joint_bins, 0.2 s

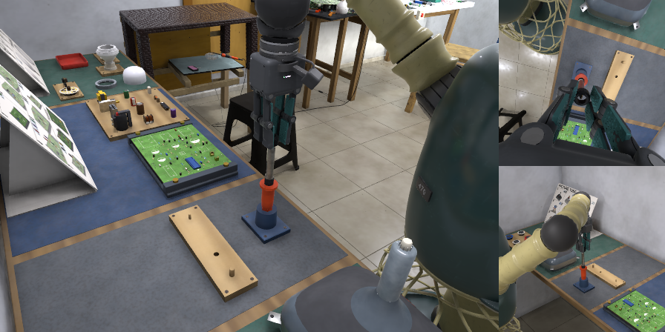R joints 136 30 70 118 -52 -78 -42, 536 7 237, 0 0 -100, 87 50 0, 24. Torso joints 430. Camera 613 614 567, -5 -83 -55, -100 4 4

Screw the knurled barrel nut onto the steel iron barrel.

127 128 126 130 126 131 129 2 128
